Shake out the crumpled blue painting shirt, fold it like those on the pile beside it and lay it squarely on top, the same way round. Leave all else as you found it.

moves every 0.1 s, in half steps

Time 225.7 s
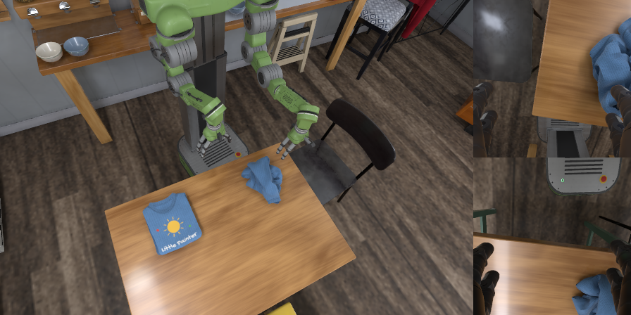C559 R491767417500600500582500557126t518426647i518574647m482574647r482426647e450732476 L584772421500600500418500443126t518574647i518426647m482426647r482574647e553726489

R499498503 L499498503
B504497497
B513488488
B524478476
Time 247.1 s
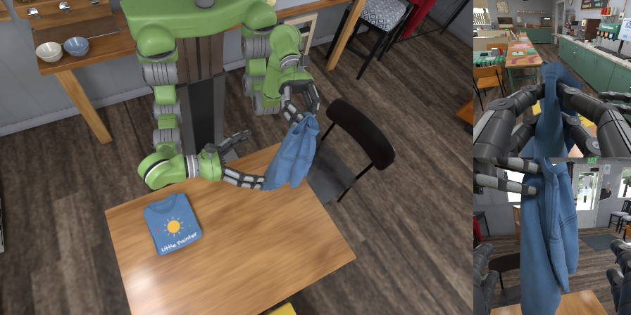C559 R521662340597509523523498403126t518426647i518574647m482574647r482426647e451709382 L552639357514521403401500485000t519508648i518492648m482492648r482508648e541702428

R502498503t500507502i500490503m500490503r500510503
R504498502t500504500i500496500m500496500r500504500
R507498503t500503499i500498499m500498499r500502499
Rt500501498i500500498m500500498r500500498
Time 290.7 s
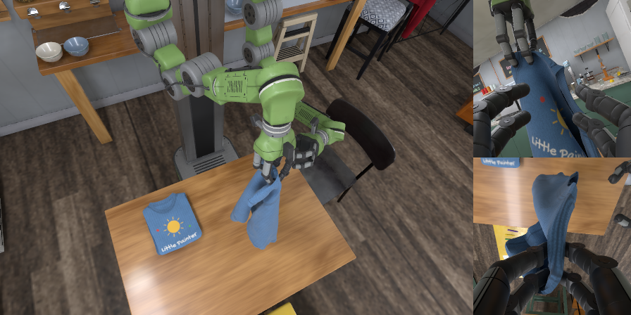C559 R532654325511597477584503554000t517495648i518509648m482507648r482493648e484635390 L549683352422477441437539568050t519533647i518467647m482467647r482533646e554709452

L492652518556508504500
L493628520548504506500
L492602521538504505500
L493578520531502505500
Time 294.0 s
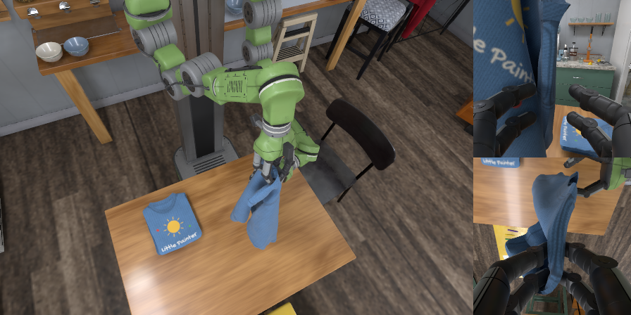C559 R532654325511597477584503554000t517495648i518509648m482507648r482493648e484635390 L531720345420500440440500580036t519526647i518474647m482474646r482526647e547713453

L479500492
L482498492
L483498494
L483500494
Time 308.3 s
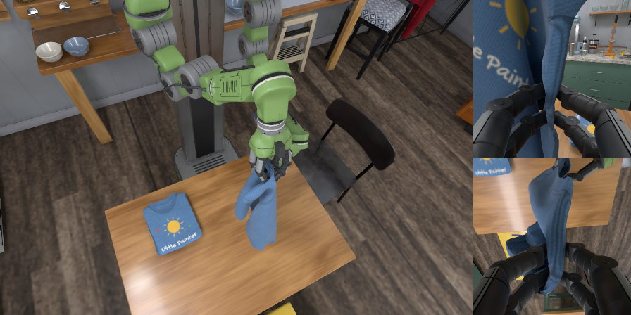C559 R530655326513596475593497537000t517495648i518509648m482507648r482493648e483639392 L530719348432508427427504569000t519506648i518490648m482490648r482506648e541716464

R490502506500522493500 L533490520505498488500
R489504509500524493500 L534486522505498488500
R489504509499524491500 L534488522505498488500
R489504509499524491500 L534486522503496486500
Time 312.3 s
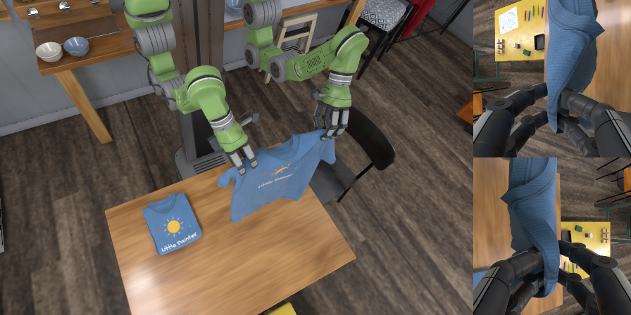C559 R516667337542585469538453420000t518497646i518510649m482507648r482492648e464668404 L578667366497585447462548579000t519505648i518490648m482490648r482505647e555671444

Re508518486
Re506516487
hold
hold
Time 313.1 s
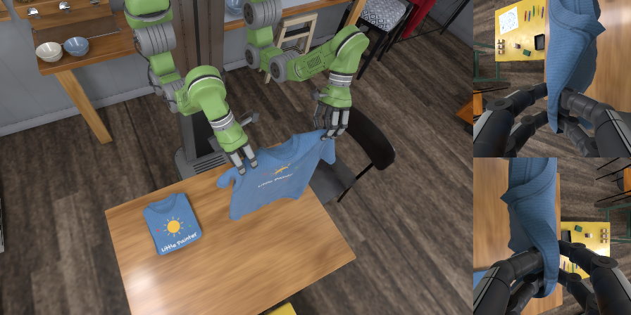C559 R516667337542585469538453421000t518497646i518510649m482507648r482492648e464670402 L578667366497585447462548579000t519505648i518490648m482490648r482505647e555671444

hold
R498498504499500498500
L498498504
hold
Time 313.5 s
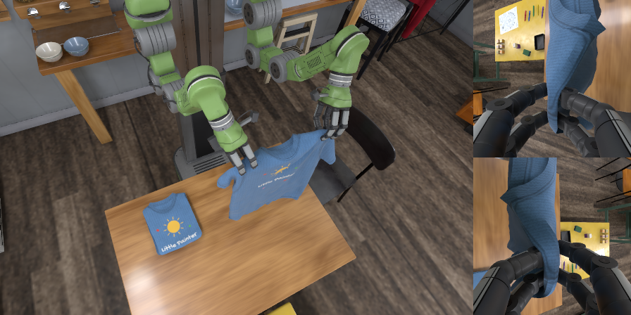C559 R516667337543585469538452421000t518497646i518510649m482507648r482492648e464670403 L578667366497585447462548579000t519505648i518490648m482490648r482505647e555671444

hold
hold
hold
hold
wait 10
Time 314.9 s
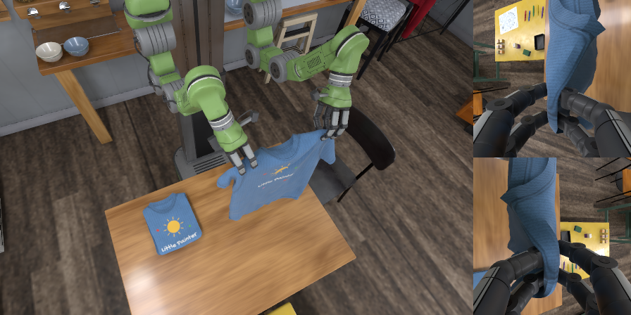C559 R516667337543585469538452421000t518497646i518510649m482507648r482492648e464670403 L578667366497585447462548579000t519505648i518490649m482490648r482505647e555671444

hold
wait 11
R507498496 L516498500i500543470
R514496489 L530498499499500498500
R512490493495500499500 L523490500495500496500
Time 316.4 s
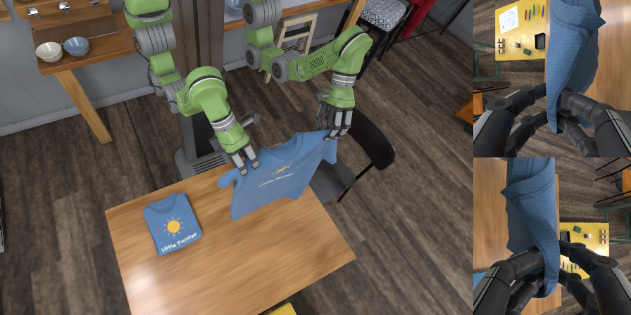C559 R517666336543585469538452421000t518497646i518510649m482507648r482492648e465669401 L580667366497585447462548579000t519505647i518490649m482490648r482505647e557671443

R507494491492500498500 L513494495493500497500
R519552461503500501500 L520550460503500501500
R533610427513500506500 L533608427513500506500e518524459
R526592438512500505500 L526590438513500506500r500462472
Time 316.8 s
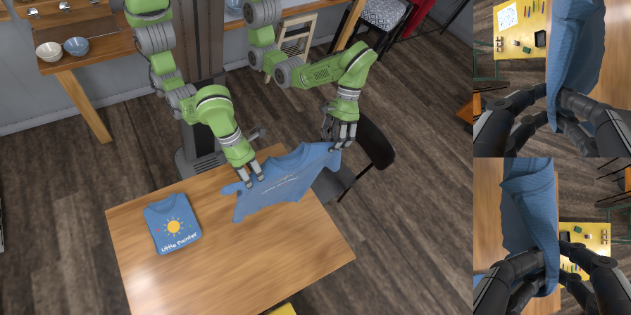C559 R522677327541586471539455420000t518497646i518510649m482507648r482492648e468674395 L586677358496586450462545581000t519505647i518490649m482490648r482505647e560674438

R507526480503500501500 L509526480503498501500
R475434545490500494500e493498520 L478436546487498494500
R456374591480502491500e482478543 L455374592479500489500e487490529
R461398579484502493500 L462398581486500492500
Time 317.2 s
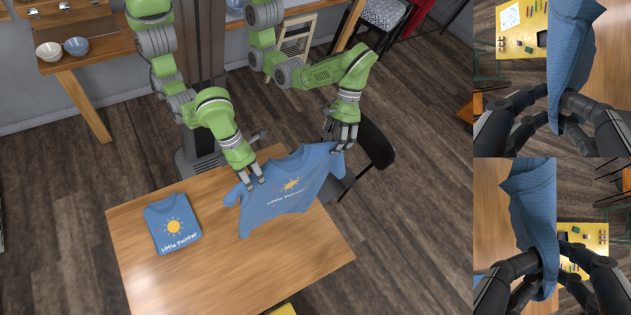C559 R520669331544584467537450422000t518497646i518510649m482507648r482492648e466673399 L584669361499584445463550578000t519505647i518490649m482490648r482505647e558674442

R487472529 L489472528
R523566453510498506500 L522566452511500507500e507498484
R547628402520498509500 L544626402521500511500
R536602420516500507500 L536602420516500507500
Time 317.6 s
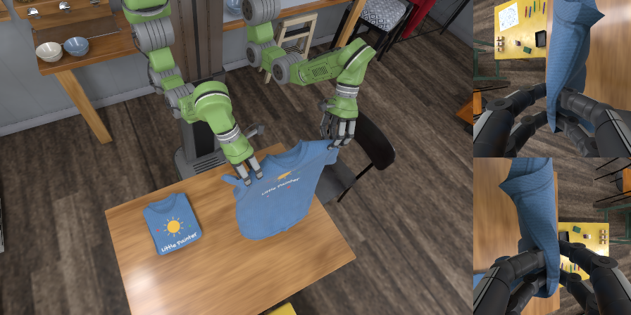C559 R522676328542586470539454420000t518497646i518510649m482507648r482492648e468674395 L586676358497586449461546580000t519505647i518490649m482490648r482505647e559673438

R509530476 L512530477503500501500
R473428553490500494500 L476428554487500494500
R450366604478500490500 L450366604478500490500
R457394588483500491500e487480529 L457394588483500491500
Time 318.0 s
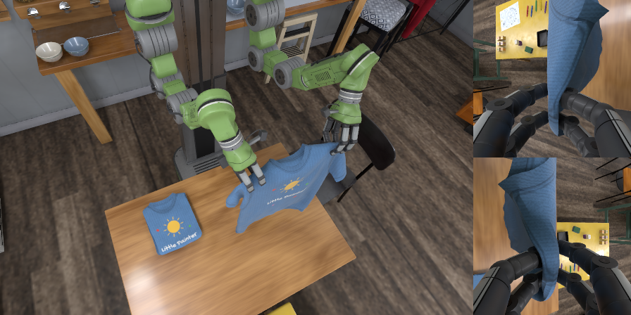C559 R520669330544584467537450422000t518497646i518510649m482507648r482492648e466672400 L585669361499584445462550578000t519505647i518490649m482491648r482505647e557672444

R482466536 L482466536496500498500
R505542488507500503500 L505540488509500504500
R511584472513500506500 L511584472513502506500
R506580490514500508500 L506582490513500506500
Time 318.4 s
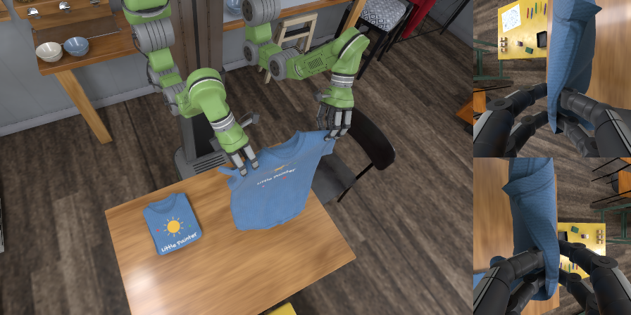C559 R518672336543584468538451422000t518497646i518510649m482507648r482492648e465676401 L582672366498585447463549579000t519505647i518490649m482491648r482505647e555674445

R494552513511500507500 L494552513511500507500
R488518526507500503500 L486516527507500503500e496508505
hold
hold
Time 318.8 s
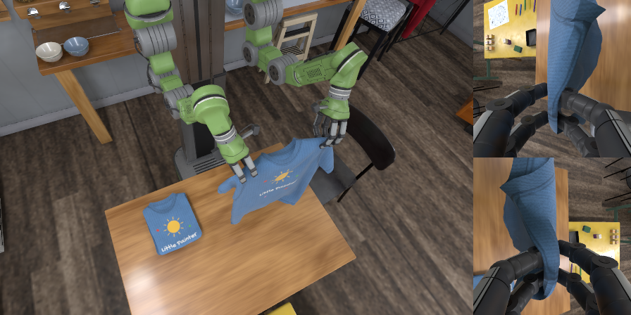C559 R517679337541587473539456419000t518497646i518510649m482507648r482492648e464678403 L581679368496587451461544581000t519505647i518490649m482491648r482505647e554677448

hold
hold
L503504493
L502500499
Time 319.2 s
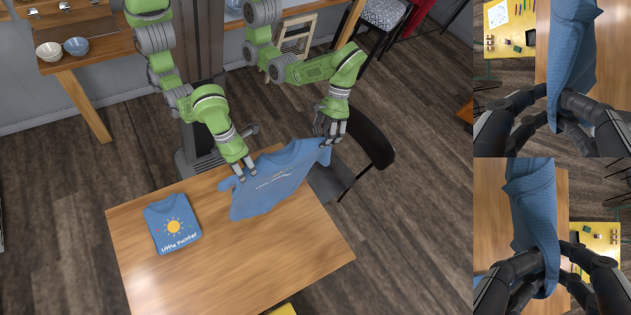C559 R517680337541587473539457419000t518497646i518510649m482507648r482492648e464678403 L582680367496587452461543581000t519505647i518490649m482491648r482505647e555677447

R499498503 L499498503
R499498503 L499498503
R500498500 L500500500
hold
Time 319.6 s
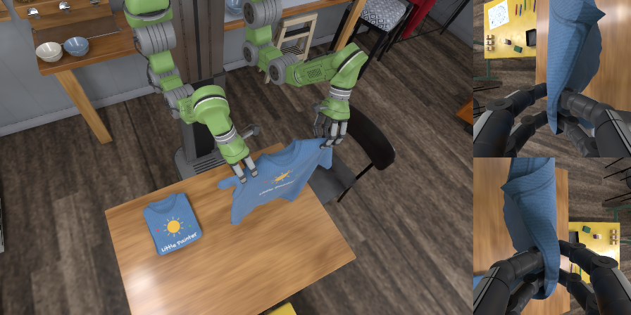C559 R518679336541587473539456419000t518497646i518510649m482507648r482492648e465678402 L582680367496587451461543581000t519505647i518490649m482491648r482505647e555677446

L499500498
R499500498
hold
hold
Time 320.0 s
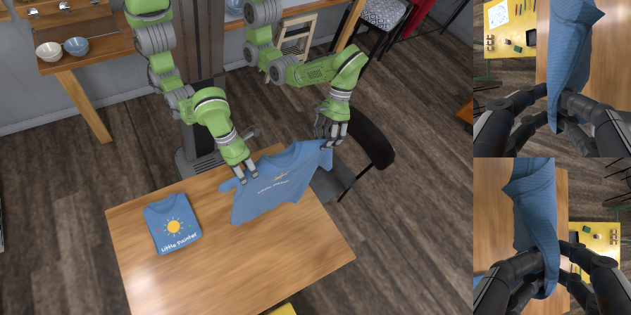C559 R518680336541587473539457419000t518497646i518510649m482507648r482492648e465678402 L582680366496587451461543581000t519505647i518490649m482491648r482505647e555677446

hold
hold
hold
hold
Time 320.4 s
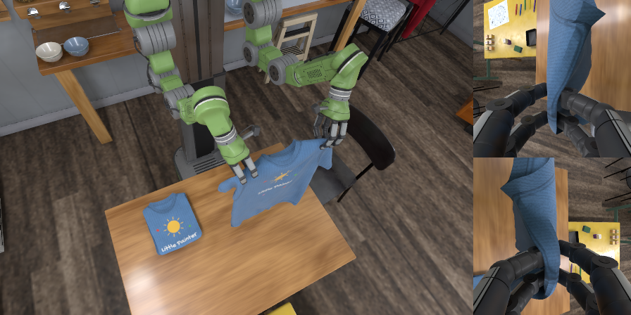C559 R518680336541587473539457419000t518497646i518510649m482507648r482492648e465678402 L582680367496587451461543581000t519505647i518490649m482491648r482505647e555677446

hold
hold
hold
hold
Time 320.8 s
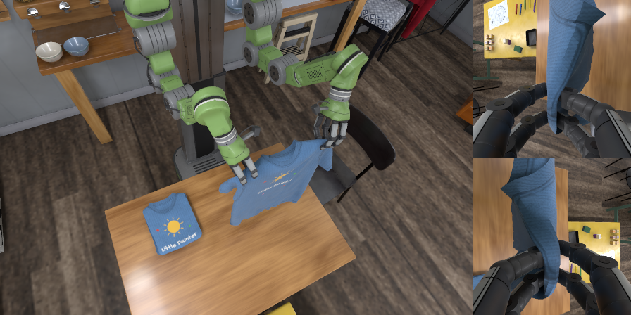C559 R518680336541587473539457419000t518497646i518510649m482507648r482492648e465678402 L582680366496587451461543581000t519505647i518490649m482491648r482505647e555677446

hold
hold
hold
hold
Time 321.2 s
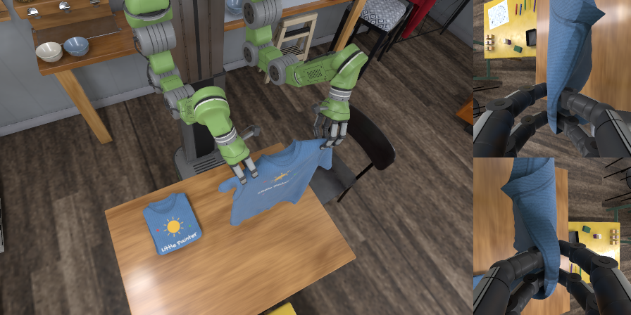C559 R518680336541587473539457419000t518497646i518510649m482507648r482492648e465678402 L582680366496587451461543581000t519505647i518490649m482491648r482505647e555677446

hold
hold
hold
hold
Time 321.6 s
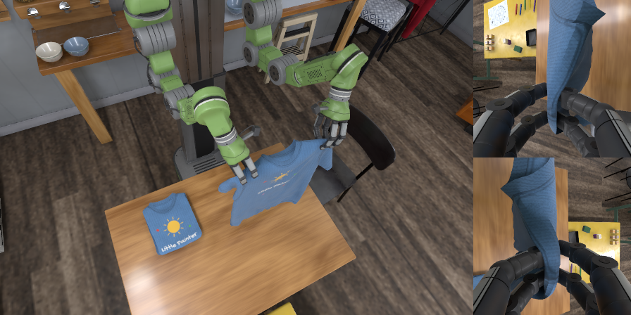C559 R518680336541587473539457419000t518497646i518510649m482507648r482492648e465678402 L582680366496587451461543581000t519505647i518490649m482491648r482505647e555677446

hold
hold
hold
hold
hold
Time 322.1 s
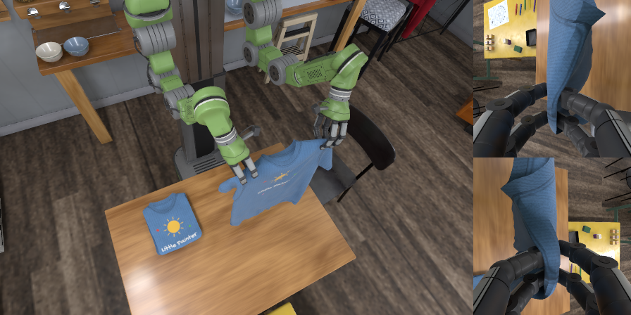C559 R518680336541587473539457419000t518497646i518510649m482507648r482492648e465678402 L582680366496587451461543581000t519505647i518490649m482491648r482505647e555677446

hold
hold
hold
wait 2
B495500500
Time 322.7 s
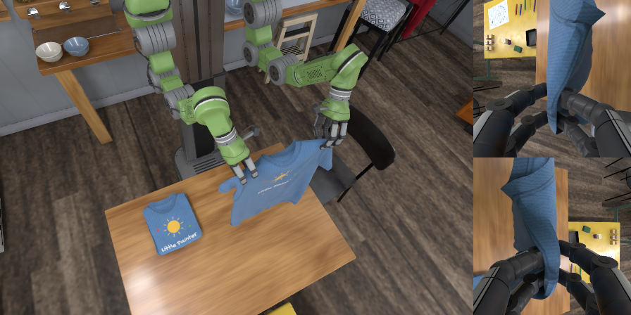C559 R518680336541587473539457419000t518497646i518510649m482507648r482492648e465678402 L582680366496587451461543581000t519505647i518490649m482491648r482505647e555677446

B484501500
B470502500
B458503500
B448504500
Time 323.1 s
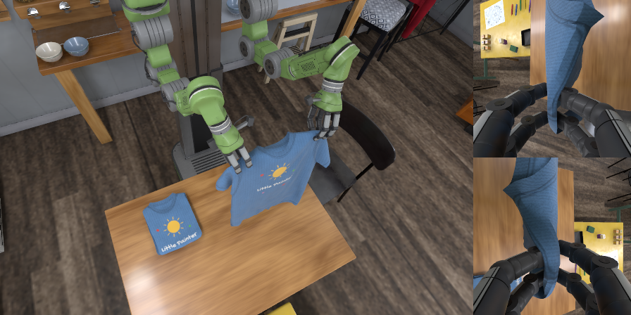C559 R513680348541587473539457419000t518497646i518510649m482507648r482492648e460678413 L577681379496588452461543581000t519505647i518490649m482491648r482505647e550677458

B441504500
B438504501
B438504501
B441504500
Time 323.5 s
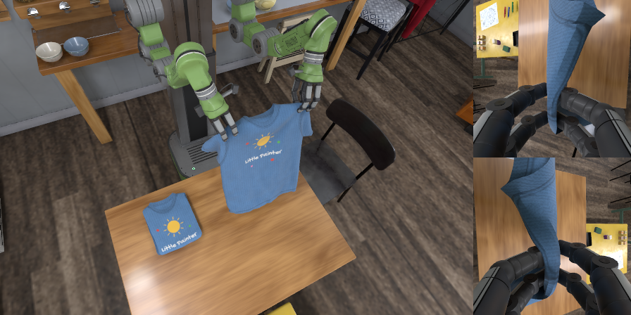C559 R503679375541587473539456419000t518497646i518510649m482507648r482492648e451678437 L567680406496587451461544581000t519505647i518490649m482491648r482505647e541677482

B448503500
B456503500
B467502500
B480501500
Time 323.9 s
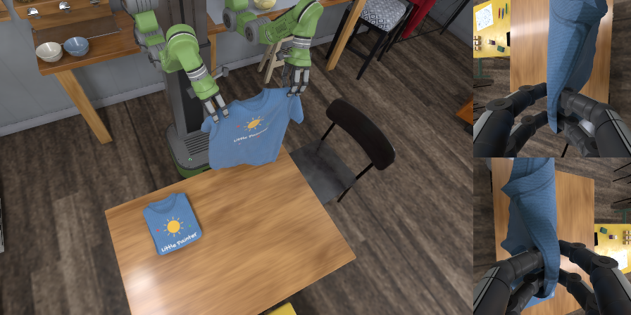C559 R496679391541587473539456419000t518497646i518510649m482507648r482492648e444678455 L560679422496587451461544581000t519505647i518490649m482491648r482505647e534677499

hold
hold
hold
hold
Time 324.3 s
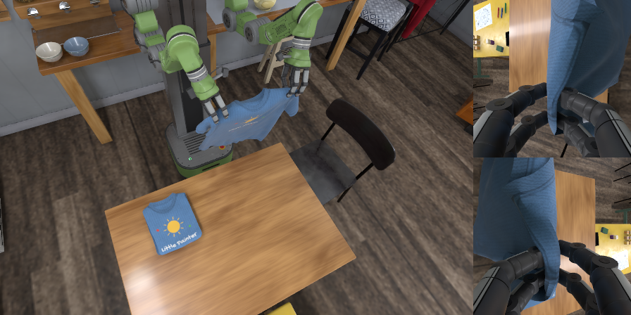C559 R497680389541587473539457419000t518497646i518510649m482507648r482492648e443678457 L561681420496587452461543581000t519505647i518490649m482491648r482505647e533677501

hold
hold
hold
hold
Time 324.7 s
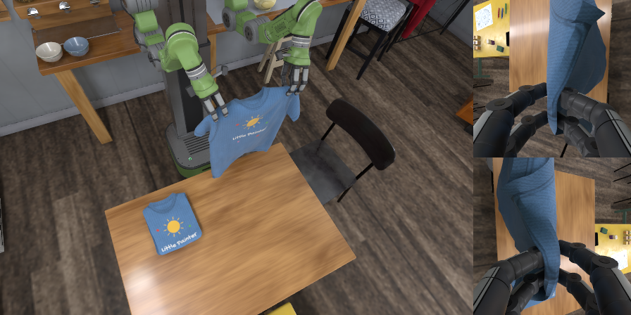C559 R496679391541587473539456419000t518497646i518510649m482507648r482492648e443678457 L560680422496587451461544581000t519505647i518490649m482491648r482505647e533677501

Lm500539473
hold
hold
hold
